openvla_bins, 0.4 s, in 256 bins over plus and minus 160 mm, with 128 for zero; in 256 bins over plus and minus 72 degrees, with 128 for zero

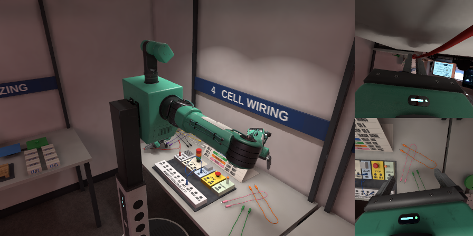R 434 239 1276, 25 74 62, 72 28 -63, 110. L -260 251 1983, -85 50 14, 10 42 -90, 12. Base. Camera 1089, -1 -91 -42

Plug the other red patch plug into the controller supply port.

128 128 128 128 128 128 255 197 93 104 149 135 105 0 128 128 128
